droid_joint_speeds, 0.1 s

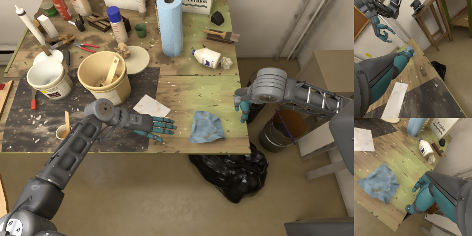R joints 62 25 -63 109 51 -105 68, 471 -31 919, -31 0 -95, 95 1 -31, 28, tips 15 17 124, 15 77 125, 6 44 74, -10 40 66. L joints 66 72 -79 97 123 -65 -87, 475 310 847, 9 -9 -99, 12 99 -8, 29, tips 56 -104 74, 26 -143 97, 4 -153 102, -17 -145 98. Torso joints 359. Base. Camera 145 215 1587, 46 -3 -89, -13 -99 -4

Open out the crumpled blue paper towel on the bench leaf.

[0.02, -0.09, -0.02, -0.12, -0.03, 0.00, 0.04, 0.70, 0.000, 0.000, 0.000, 0.000, 0.000, 0.000, 0.000, 0.000, 0.000, 0.000, 0.000, 0.000, -0.03, -0.28, -0.01, 0.15, -0.21, 0.11, 0.22, 0.70, 0.000, 0.000, 0.000, 0.000, 0.000, 0.000, 0.000, 0.000, 0.000, 0.000, 0.000, 0.000, 0.000, 0.000, 0.000, 0.00]
